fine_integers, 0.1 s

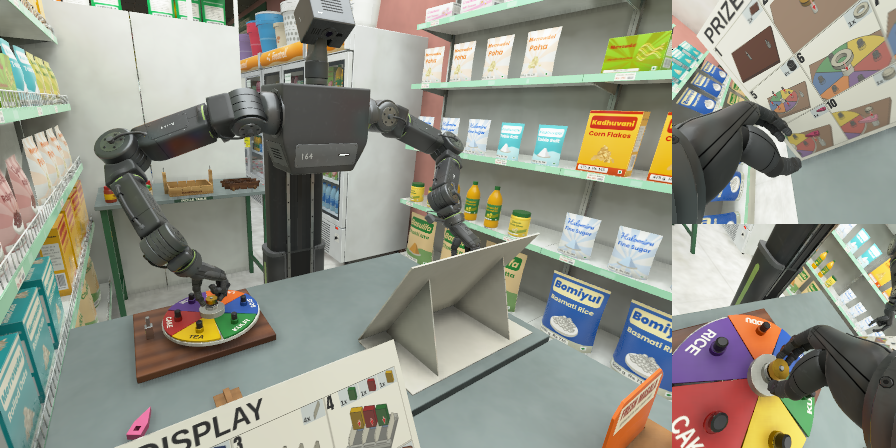R 183 -352 84, 0 0 -100, -33 94 0, 28, tips 12 19 105, 20 60 105, 5 60 105, -8 33 55, -18 33 50. L 379 320 121, 0 0 -100, -97 -26 0, 31, tips 13 -17 105, 20 -61 106, 6 -61 106, -9 -34 56, -18 -33 50. Base. Camera 970 -470 540, -81 49 -32, 50 86 3
18292,-35159,8441,-5276,30923,-39,2835,1227,1934,10453,1999,6019,10539,488,6040,10513,-838,3348,5525,-1798,3274,4983,37897,31979,12143,24919,-19126,51,3143,1267,-1716,10469,2040,-6091,10578,590,-6147,10569,-857,-3375,5561,-1759,-3296,5013,0,0,0

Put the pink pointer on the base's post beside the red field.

18294,-35293,8392,3045,31242,-53,1927,1327,2834,10253,1899,5419,10439,488,5540,10413,-844,3310,5488,-1758,3281,4913,37904,31934,12159,24924,-19131,44,3098,1337,-1709,10448,2037,-6096,10576,587,-6152,10566,-860,-3374,5553,-1731,-3298,5031,-1,-16,-2
